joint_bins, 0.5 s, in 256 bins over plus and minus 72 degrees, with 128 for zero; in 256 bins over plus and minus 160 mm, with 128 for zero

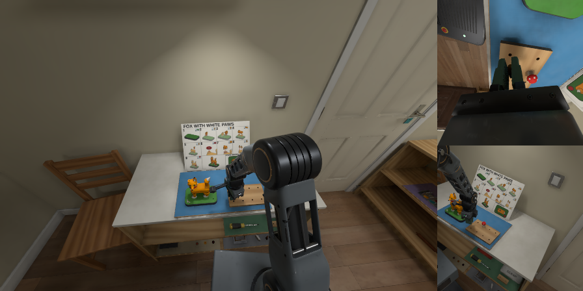R joints -19 28 122 0 30 -100, 418 125 86, 0 1 -100, 88 48 0, 9. Torso joints 505. Base. Camera 24 171 761, 75 4 -66, 6 -100 0

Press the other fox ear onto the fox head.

111 115 110 127 159 158 0 128 128 128 128
